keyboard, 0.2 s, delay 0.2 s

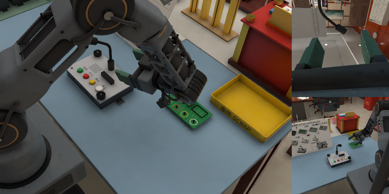R -17 616 653, -76 25 60, -55 23 -80, 70. Base. Camera 787, 3 75 66, 100 -4 0

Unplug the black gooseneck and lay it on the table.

> a1 f22 w17 i1 e4 j6
